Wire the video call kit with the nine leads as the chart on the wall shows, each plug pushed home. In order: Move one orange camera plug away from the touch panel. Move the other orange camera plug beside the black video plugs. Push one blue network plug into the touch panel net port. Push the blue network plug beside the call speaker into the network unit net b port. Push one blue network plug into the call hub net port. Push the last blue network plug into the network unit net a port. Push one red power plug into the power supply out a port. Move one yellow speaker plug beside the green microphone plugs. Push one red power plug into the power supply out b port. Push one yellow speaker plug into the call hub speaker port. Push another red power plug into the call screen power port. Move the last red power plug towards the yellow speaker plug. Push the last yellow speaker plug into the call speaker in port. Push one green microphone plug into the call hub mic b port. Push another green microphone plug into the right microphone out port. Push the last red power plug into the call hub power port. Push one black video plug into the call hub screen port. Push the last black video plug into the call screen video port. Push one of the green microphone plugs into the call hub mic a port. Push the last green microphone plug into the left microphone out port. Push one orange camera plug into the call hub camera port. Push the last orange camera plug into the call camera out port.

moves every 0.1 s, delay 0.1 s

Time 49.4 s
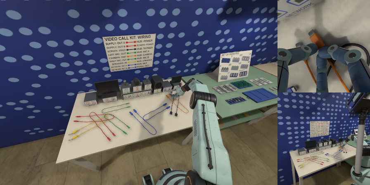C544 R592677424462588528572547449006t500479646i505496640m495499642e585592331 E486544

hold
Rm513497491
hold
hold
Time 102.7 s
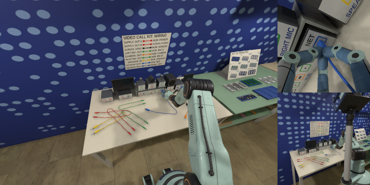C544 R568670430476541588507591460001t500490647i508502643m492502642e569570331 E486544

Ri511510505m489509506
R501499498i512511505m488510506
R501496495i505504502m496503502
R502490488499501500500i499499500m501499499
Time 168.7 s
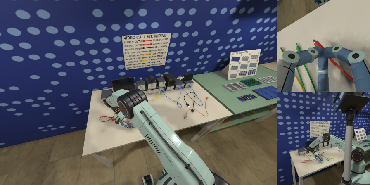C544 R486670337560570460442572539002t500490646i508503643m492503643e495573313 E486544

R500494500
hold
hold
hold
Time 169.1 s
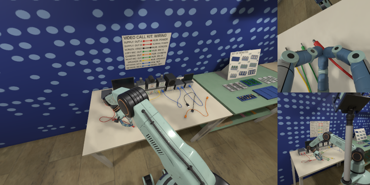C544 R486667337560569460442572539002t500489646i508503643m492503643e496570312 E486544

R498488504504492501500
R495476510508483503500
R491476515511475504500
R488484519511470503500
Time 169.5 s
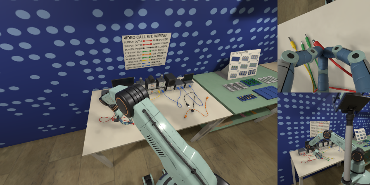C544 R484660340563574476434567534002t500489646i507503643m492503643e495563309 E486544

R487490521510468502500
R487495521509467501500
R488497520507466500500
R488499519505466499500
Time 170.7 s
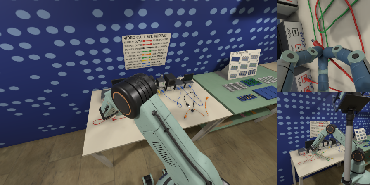C544 R469658370520572566459567439002t500489646i507503643m493503643e498544297 E486544

R495510532497466494500
R496512535497466494500
R496514538497468493500
R496515540499472494500
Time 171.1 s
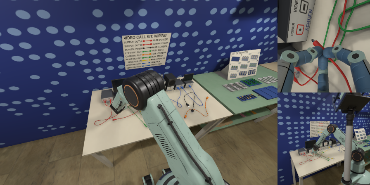C544 R466663384494575566501566425002t500489646i507503643m492503643e505546304 E486544

R496514537501483497500
R497512531502493500500
R497507519
hold
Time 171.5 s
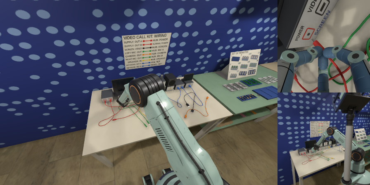C544 R464669398483575564520566428002t500489646i507503643m492503643e508554313 E486544

hold
hold
R500501504496498500500
R499501507493496499500
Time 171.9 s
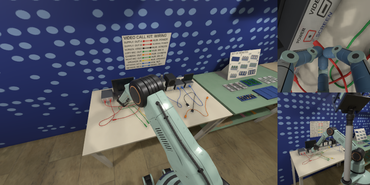C544 R463669399483575564520566427002t500489646i507503643m492503643e508556314 E486544

R498500506495497500500
hold
R500500500500499500500
hold
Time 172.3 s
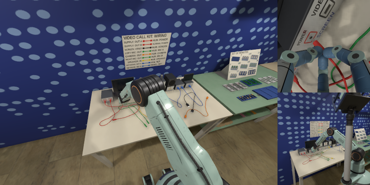C544 R463669401481579558523561424002t500489646i507503643m492503643e509557315 E486544

hold
R499500502
R499501503
R499501503
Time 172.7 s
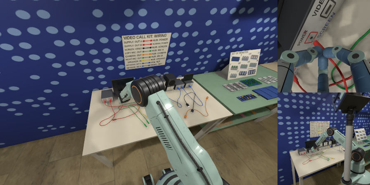C544 R463669401480579558523562425002t500489646i507503643m492503643e509557315 E486544

R499500503
R499500504
R499500504
Rt500501501
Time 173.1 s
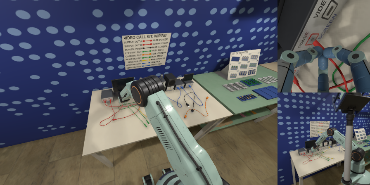C544 R462669403481579558523561425002t500490646i507504643m492504643e509558316 E486544

Rt500502502
R499500502t500502502
Ri494496496m507497496
Rm507496496
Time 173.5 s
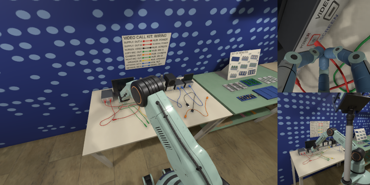C544 R462669403480579559523562425002t500492647i507506644m492505644e509558316 E486544

R500502501t500497501
R501502501503501500500
R501502501505500501500
R500501500507500502500t500499499
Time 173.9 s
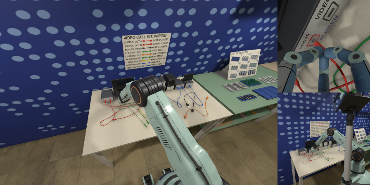C544 R462669403481577561523564426002t500490648i507505644m492505644e509558316 E486544

R501500500509500502500t500499497
R500499500512500503500t500500496
R499499500515500504500t500500498
R499500500516500505500t500500501i493497496
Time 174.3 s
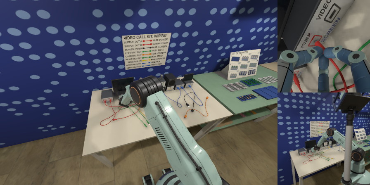C544 R463669403478566572520575437002t500490645i507504643m492504644e508558315 E486544

R499501501516500505500
R499502502516500505500
R499502502516500504500
R498501505510500502500
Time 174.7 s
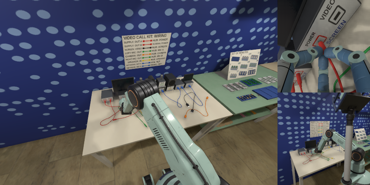C544 R462669403474547584515588456003t500490646i507505643m492504644e506563316 E486544

R498500508504500501500
R498499511
R498500513
R497499514
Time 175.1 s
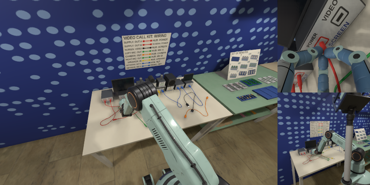C544 R462669404473542587514591460003t500490646i507505643m491504644e504567318 E486544

R496499516
R496499516
R496500515
R498500510
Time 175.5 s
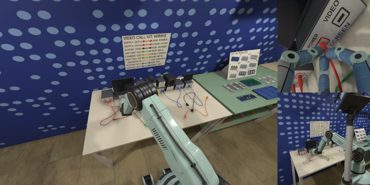C544 R461669405473543586514591460005t500490646i508508643m491506643e504567318 E486544

R499500505
R499501502
R500501501
R500500501
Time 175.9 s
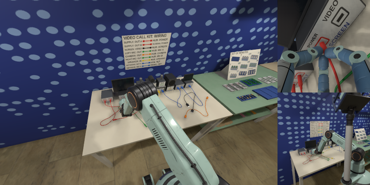C544 R462669404473542587514591461003t500490646i508506643m492504644e505566317 E486544

Ri492497496m507498496
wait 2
Rt500492501i510505504m491506504
Ri511506505m490507504
R500499500t500494500i513506505m489508504
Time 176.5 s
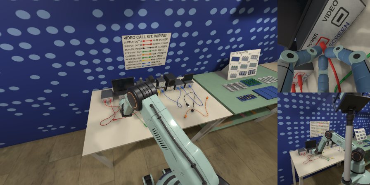C544 R462669404473541587513591461010t500486647i510507645m489506645e505566317 E486544

R501497495i504502501m496503501
R503489487499499498500i499499500m501500500
R505482480497497495500i497498499
R504482475493493487500i498499499
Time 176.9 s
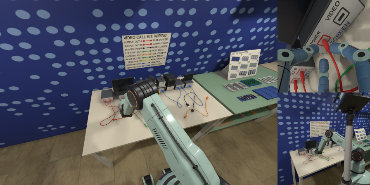C544 R463666400473543586516590460022t500482646i517510647m483510647e505563316 E486544

R502487473489488478500
R499493473487484474500
R498498475486481476500
R498500476485478479500
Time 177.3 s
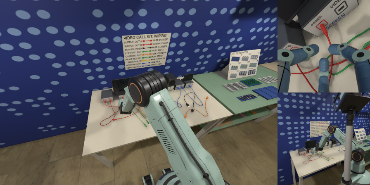C544 R463661388474563573550573454020t500482646i516509647m484510647e508549309 E486544

R499501478485477483500
R498500482485480491500
R499501485485484496500
R501501486486484499500
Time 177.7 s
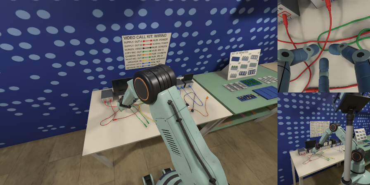C544 R463662378470582549576552461020t500482646i516509646m484509647e513542306 E486544

R500501485487481501500
R499501484489478503500
R498502482490474505500
R499503479491471509500
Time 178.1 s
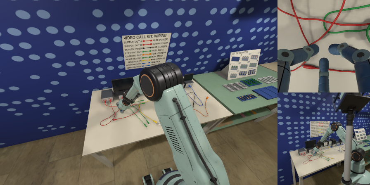C544 R462663370458588523585547477020t500482646i516509647m484509647e517541308 E486544

R500503478494470513500
R500502476495471517500
R499502475496472518500
R499503477497476517500
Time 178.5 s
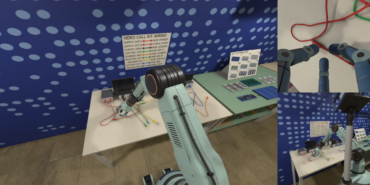C544 R461664359438578493578562509020t500482646i516509647m484510647e522545314 E486544

R500502487498486511500
R500501496
hold
R500500500499500500500
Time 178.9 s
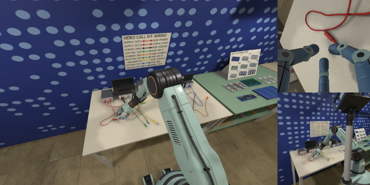C544 R461664354431570480567572520020t500482646i516509647m484510647e524550318 E486544

hold
hold
R490507500
R481513501500501500500
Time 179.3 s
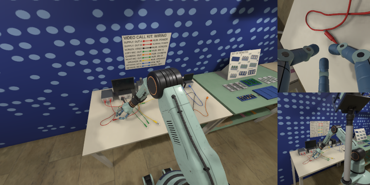C544 R461664354431569480567572520020t500482646i516509647m484510647e524551318 E486544

R481517501
R487518501
R494519500500501500500
R498516500
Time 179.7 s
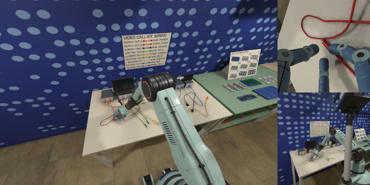C544 R453672354431570480567572519020t500482646i516509647m484510647e519557320 E486544

R499512500
R499509500
R500505500
R500503500500501500500
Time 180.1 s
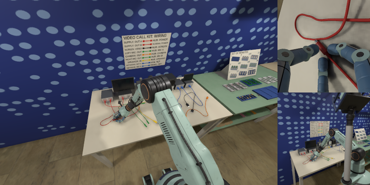C544 R453676355431569480567572518018t500482646i515507646m485506646e518561322 E486544

hold
Ri501504502m499505501
Rt500508500i492498500m509498499
Ri485494491m516494491
Ri486494491m514494492
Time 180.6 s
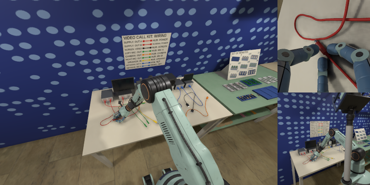C544 R453676355430569481567572518015t500484646i514506646m486506646e518561322 E486544

Ri490496493m510496493
Rt500502500i492499497m507499497
Rt500503500
Rt500504499i492499496
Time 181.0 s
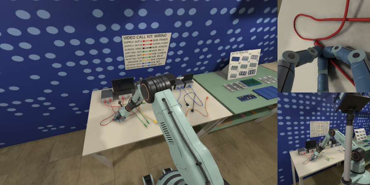C544 R453677354431569481567572518002t500489647i508502642m493502642e518561322 E486544

Rt500505499m508499496
Rt500505498i493498496
Rt500505497
hold
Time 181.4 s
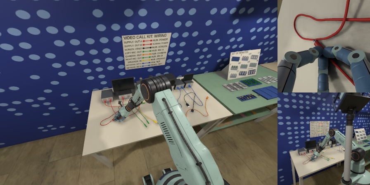C544 R453677354430569481567572518001t500491647i508503643m493503643e518561322 E486544

hold
hold
R500495500
R500487500
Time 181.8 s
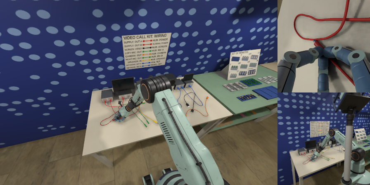C544 R453677354430569481567572518001t500491646i508503643m493503643e518561322 E486544

R500478500
R500475499
R500482500
R500494500
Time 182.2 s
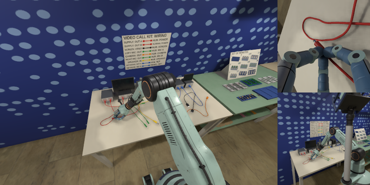C544 R453668354431569481567572518001t500491646i508503643m493503643e520555319 E486544

hold
hold
R511492498498506498500
R523485496496514495500
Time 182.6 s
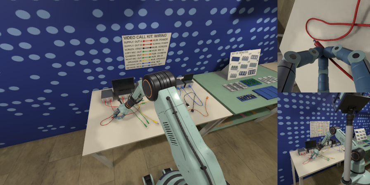C544 R453667354431569481567572518001t500491646i508503643m493503643e520554319 E486544

R533484495493522492500
R537487494490528489500
R537490494490530489500
R536493495491531489500
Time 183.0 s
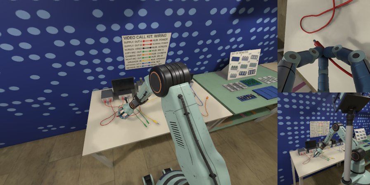C544 R466661353435576495576564488001t500491646i508503643m493503643e526541312 E486544

R534495497491532490500
R533497498491533490500
R532499498492533491500
R531500499494533491500
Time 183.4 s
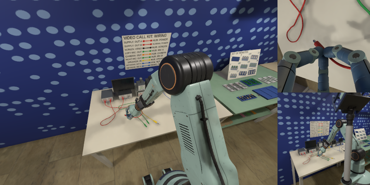C544 R482659352449585512567549445001t500491646i508503643m493503643e531530303 E486544

R531501500495533492500
R531502500497533491500
R533503500501527487500
R536504502505523483500
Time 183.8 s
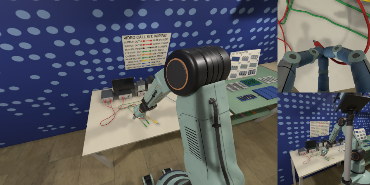C544 R497659352469591526537537415001t500491646i508503643m493503643e532525297 E486544

R536505502505526485500
R534506503504531490500
R532506504505533493500
R531505505506534494500
